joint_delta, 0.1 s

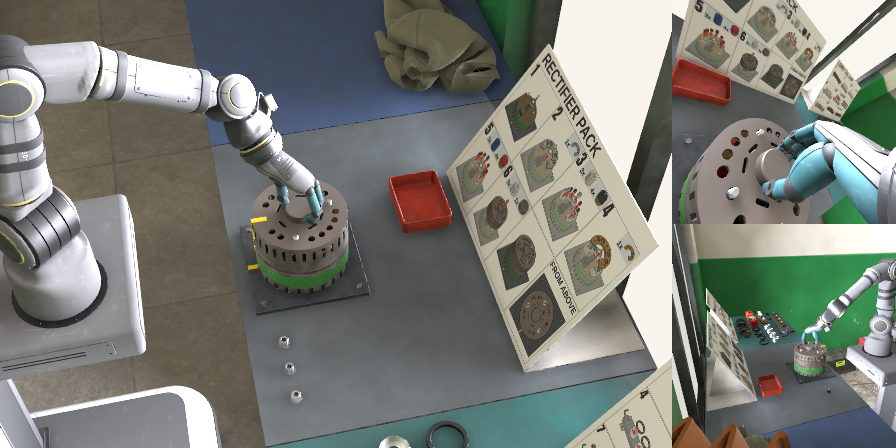R joints 48 -2 60 123 -43 45 85, 447 -4 133, 0 0 -100, 70 -72 0, 30, tips 11 15 105, 21 59 106, 5 57 106. Torso joints 496. Base. Camera 315 -1001 1279, 12 64 -76, 98 -21 -2

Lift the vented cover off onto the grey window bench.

R499489497494518499482485t502519496i498487497m501491496
